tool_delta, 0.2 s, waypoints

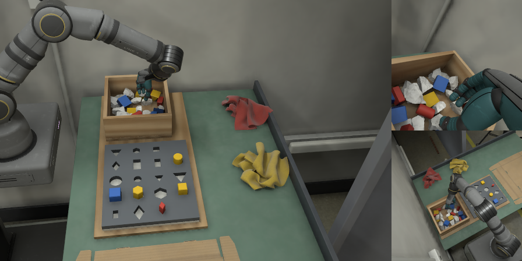R -131 755 991, -15 99 -7, -48 -1 88, 26, tips 13 20 104, 18 59 105, 3 59 105. Base. Camera 897, 3 67 74, 100 -5 0

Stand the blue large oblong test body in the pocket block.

R500513508500499477499t500500500i500499499m500500500
